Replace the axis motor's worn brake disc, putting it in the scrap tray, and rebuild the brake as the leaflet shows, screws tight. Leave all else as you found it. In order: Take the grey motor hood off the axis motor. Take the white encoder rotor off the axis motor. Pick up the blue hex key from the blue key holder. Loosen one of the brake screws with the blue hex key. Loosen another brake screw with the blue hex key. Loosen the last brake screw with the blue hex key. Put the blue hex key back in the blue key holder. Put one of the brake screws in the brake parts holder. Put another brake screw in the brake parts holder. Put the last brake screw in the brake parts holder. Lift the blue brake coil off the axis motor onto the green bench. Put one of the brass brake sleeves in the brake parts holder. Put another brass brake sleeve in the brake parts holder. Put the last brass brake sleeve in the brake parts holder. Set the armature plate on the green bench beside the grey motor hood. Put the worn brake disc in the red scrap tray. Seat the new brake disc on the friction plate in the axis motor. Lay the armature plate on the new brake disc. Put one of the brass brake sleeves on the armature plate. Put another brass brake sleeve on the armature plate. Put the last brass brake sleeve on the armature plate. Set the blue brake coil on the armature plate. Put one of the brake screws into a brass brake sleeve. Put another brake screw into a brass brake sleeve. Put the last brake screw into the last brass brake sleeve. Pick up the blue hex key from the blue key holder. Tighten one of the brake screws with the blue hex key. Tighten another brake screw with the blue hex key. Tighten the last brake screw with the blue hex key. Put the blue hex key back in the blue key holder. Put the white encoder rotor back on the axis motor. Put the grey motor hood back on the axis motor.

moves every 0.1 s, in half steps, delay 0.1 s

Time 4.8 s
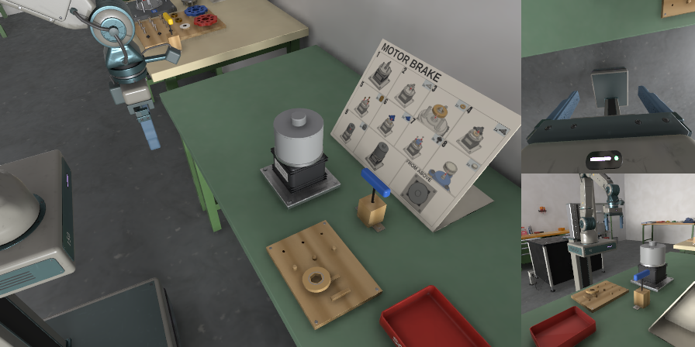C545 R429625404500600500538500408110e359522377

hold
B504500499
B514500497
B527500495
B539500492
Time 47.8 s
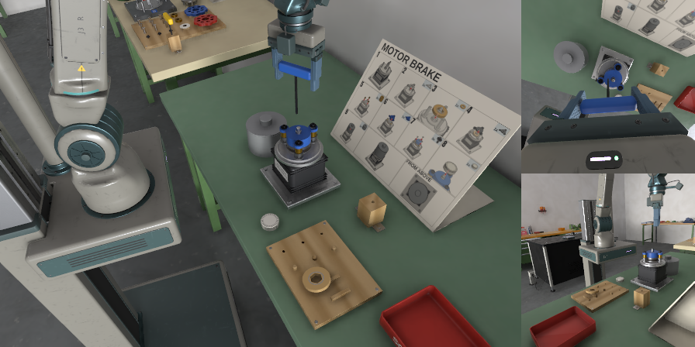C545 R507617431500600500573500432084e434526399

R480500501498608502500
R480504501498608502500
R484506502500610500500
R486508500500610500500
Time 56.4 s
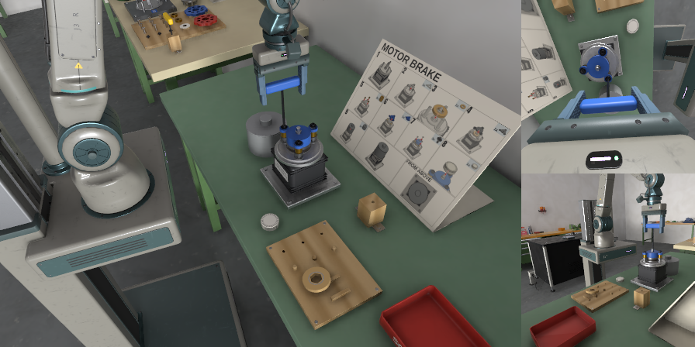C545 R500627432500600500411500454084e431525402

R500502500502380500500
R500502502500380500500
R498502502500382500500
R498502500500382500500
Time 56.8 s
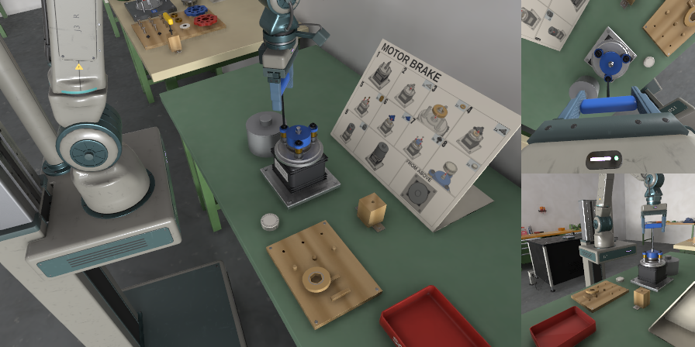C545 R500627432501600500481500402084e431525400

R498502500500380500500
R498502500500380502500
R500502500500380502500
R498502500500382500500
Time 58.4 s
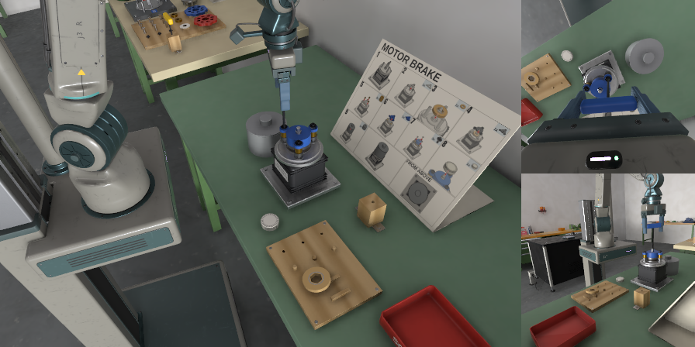C545 R500627432500600500484500599084e434526393

R500484500500574500500
R500494498500602500500
R502500500500612502500
R502500500500614502500
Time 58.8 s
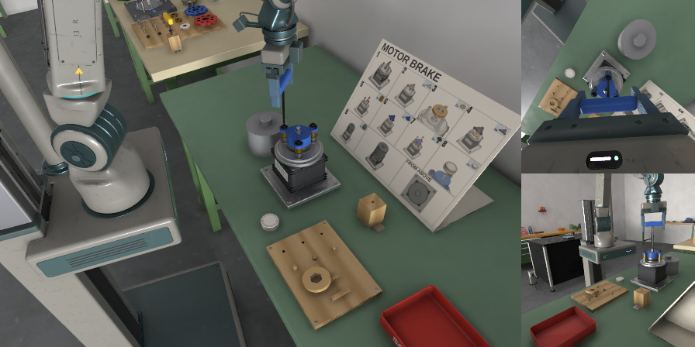C545 R500625431500600500542500591084e432525394

R500500500498614502500
R500500500498614502500
R500500500500614500500
R500500500500614500500
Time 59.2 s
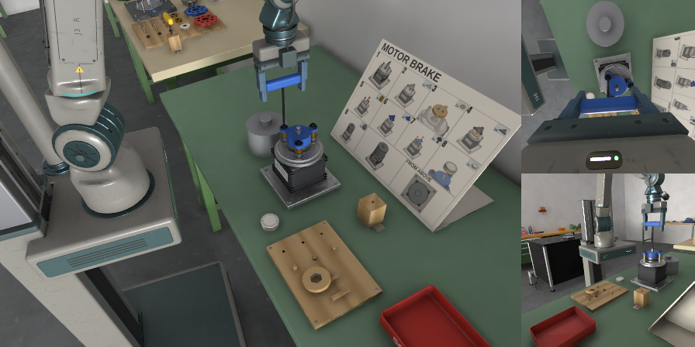C545 R500625432500600500596500528084e432525396

R500500500500614502500e500500500
R500500500500614502500
R500500498498614502500
R498498502498614500500
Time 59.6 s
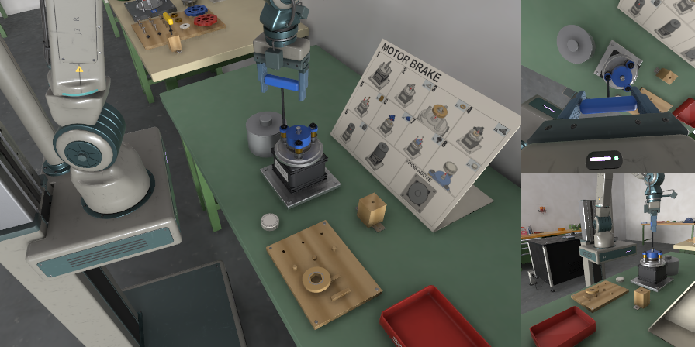C545 R500625431500600500584500445084e432525397

R500500502500616500500
R500500500500616500500
R500500498500614500500
R500498500500614500500
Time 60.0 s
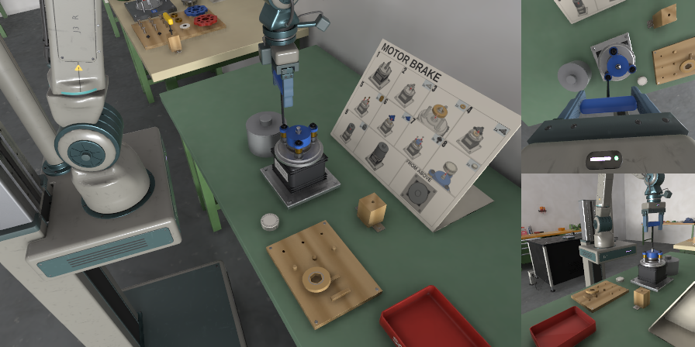C545 R500625432500600500512500401084e431525398

R500498500500614500500
R500500500500614502500
R500500500500614502500
R500500500498614500500
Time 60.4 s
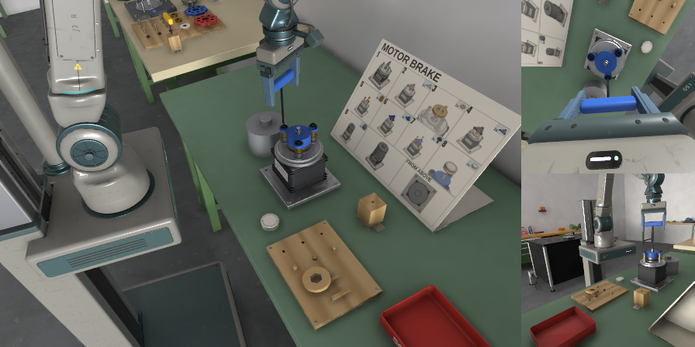C545 R500624432500600500433500426084e430525400

R500500500498614500500
R498500500500616500500
R500500498500616500500
R500502500500606500500
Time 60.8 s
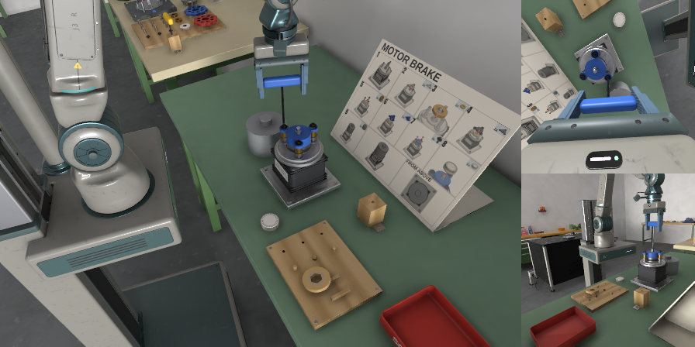C545 R500625432500600500400500503084e430525401

R500510500500566500500
R500514500500524500500
R500510500
hold
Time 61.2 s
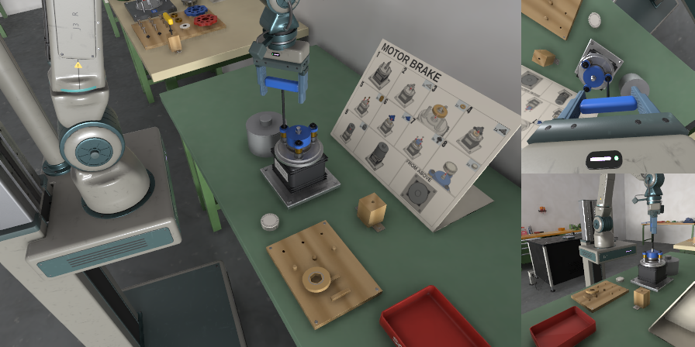C545 R500627432500600500410500543084e430525402

hold
R500502500500450500500
R500502500500400500500
R500502500502382500500
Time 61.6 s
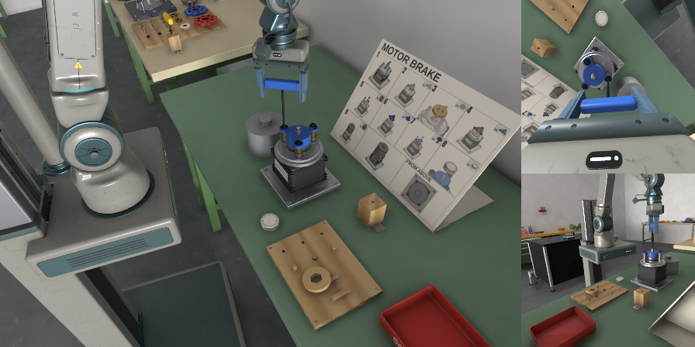C545 R500627432500600500402500519084e430525402

R500502500502380500500
R500502500500380500500
R500502500500380500500
R500502500502380500500
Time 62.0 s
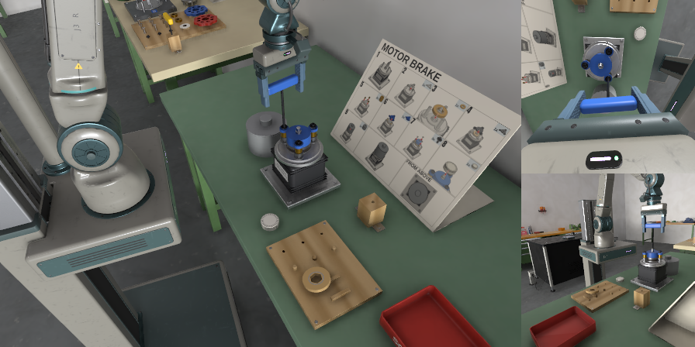C545 R500627432501600500424500435084e431525401

R498502500502378500500
R498502500500378500500e508500487
R498502500500380500500
R500502500500382502500
